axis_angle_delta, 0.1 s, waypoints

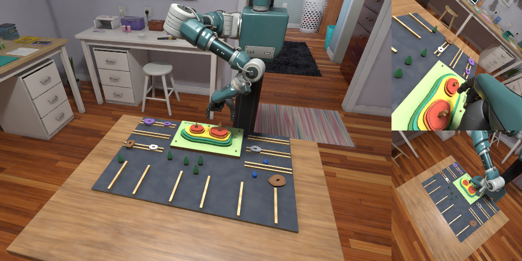R 478 -107 130, 1 1 -100, 0 -100 -1, 54, tips 15 -1 124, 15 94 126, 6 43 74, -10 40 65, -21 39 59. Camera 1282 -30 667, -78 -17 -60, -21 98 0

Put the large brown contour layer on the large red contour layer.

position: 0.2 0.1 0.0; rotation: -0.45 0.89 -0.03 0.4; gripper: 5.0; thumb: 0.0 0.5 0.0; index: 0.0 -0.4 0.0; middle: 0.0 0.0 0.0; ring: 0.0 0.0 0.0; little: -0.1 0.0 0.0
